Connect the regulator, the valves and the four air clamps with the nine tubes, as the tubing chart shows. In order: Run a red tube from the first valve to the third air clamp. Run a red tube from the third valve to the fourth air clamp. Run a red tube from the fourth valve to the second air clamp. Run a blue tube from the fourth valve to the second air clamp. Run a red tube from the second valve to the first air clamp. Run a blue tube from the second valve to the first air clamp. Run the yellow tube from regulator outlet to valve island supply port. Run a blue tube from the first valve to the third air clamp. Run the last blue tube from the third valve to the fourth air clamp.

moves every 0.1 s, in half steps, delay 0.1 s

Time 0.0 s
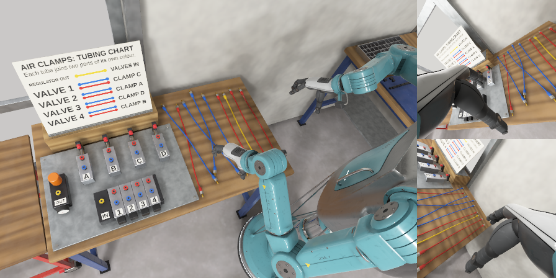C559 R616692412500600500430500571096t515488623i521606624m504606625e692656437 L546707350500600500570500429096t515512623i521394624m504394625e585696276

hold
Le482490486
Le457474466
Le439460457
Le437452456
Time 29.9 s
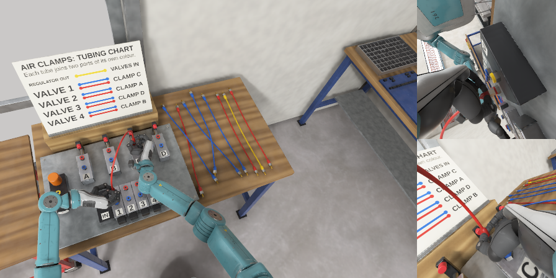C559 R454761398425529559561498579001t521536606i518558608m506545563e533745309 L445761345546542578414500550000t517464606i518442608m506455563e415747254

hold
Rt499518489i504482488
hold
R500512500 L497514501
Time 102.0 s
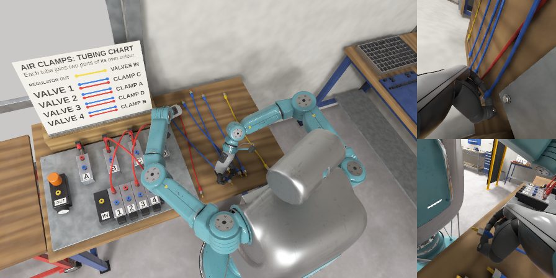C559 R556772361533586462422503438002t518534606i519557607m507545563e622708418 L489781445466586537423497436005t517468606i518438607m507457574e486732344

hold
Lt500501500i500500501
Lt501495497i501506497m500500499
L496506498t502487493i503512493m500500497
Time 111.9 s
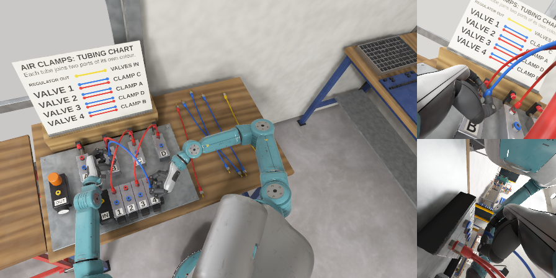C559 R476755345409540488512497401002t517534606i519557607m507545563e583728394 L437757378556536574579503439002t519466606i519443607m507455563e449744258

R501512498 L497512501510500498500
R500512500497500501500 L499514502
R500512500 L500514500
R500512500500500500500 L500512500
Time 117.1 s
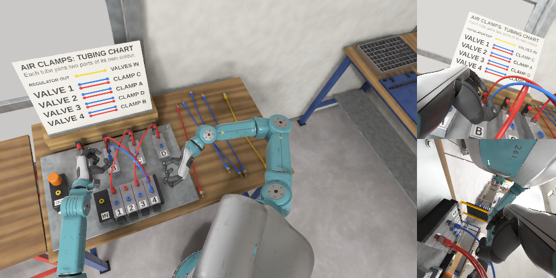C559 R489739353412545487512495401011t517528606i518566607m506544574e596718395 L439737367554552566572513432011t518472606i517435608m506456574e439731247

R495498536502500492500 L552480495480512530500
R494498537501500489500 L551478497480512530500
R496498538501500489500 L551478497481512533500
R497498537503500490500 L552478495481512533500
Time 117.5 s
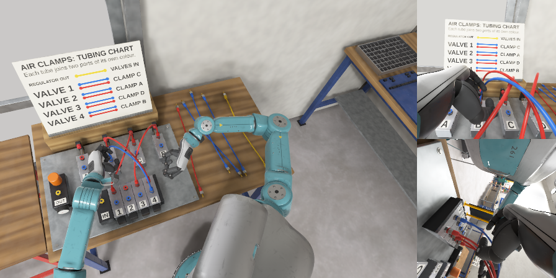C559 R488739361415551487512495401011t517528606i518566607m506543574e593717396 L449734365544572553562519424011t517472606i517434608m506456574e437723251

R497498537502500492500 L552480495480512530500e500448527
R497498537502500492500 L554480496480512530500
R496498538503502490500 L554480496479512532500
R497496537501502489500e483488502 L554478496481514533500
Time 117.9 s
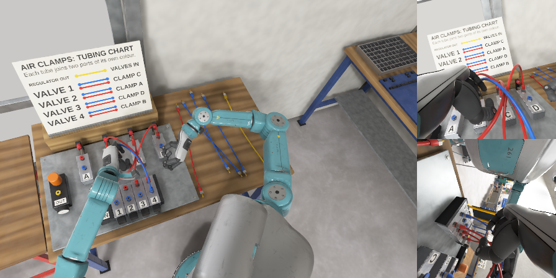C559 R487739369418556488512496401011t517528606i518566607m506543574e591716396 L459730364529587539551520416011t517472606i517434608m506456574e438712257

R497498537501500489500e483486502 L554478496482512531500
R497498537502500492500 L554480496480512530500
R495498536503500490500 L554484496479512532500
R495498536503500490500 L554482496479512532500
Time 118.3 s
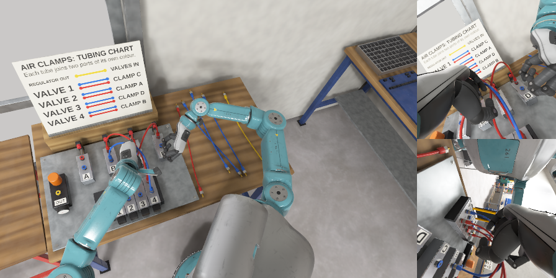C559 R487738378423563488512496401011t517528606i518566607m506543574e587714397 L471726362508597522536518409011t517472606i517434608m506456574e443701266

R497498537503500490500 L554482496482512531500
R497498537500500491500 L552482495482512531500
R496498538500502491500 L552484495481512533500
R494498537503502490500 L554482496481510533500
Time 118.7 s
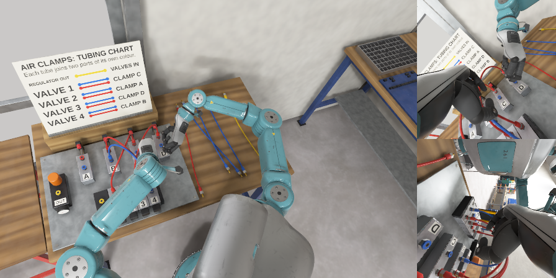C559 R486738385427567489512496401011t517528606i518566607m506543574e582712397 L480723361489599511526513404011t517472606i517434608m506456574e451691275

R495498536503500490500 L556484495480510530500e558436536
R497496537503500490500 L555484494480512530500e565422527
R497498537503500490500 L552484495481512533500e570422521
R495498536503500490500 L554484496481512533500e575442525
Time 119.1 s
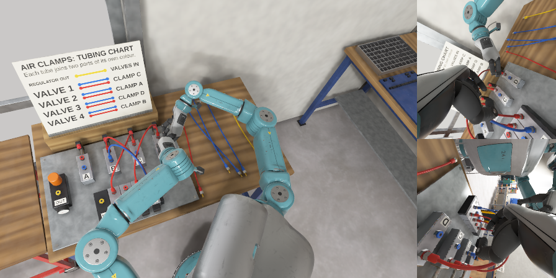C559 R485738394433573490511497401011t517528606i518566607m506543574e576711397 L492719359463593497515503401011t517472606i517434608m506456574e465677281

R496498534502500492500 L550486494483510529500e569464527
R498500521 L531492496489506517500
R498498508
hold
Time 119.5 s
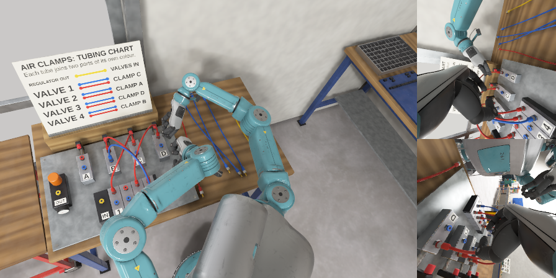C559 R485738399435576490511497401011t517528606i518566607m506543574e572709397 L499717358450586492510496401011t517472606i517434608m506456574e474672285

L500500500
hold
hold
hold
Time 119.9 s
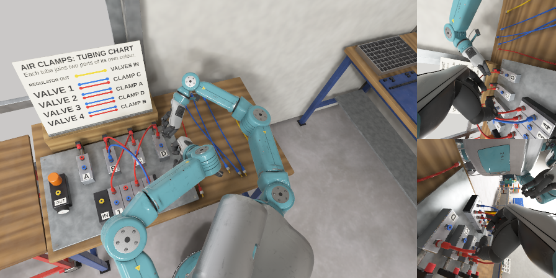C559 R485737399435576490511497401011t517528606i518566607m506543574e572709396 L499717358451587492510496401011t517472606i517434608m506456574e474672285

B500501496
B501503489
B502506481
B502508474
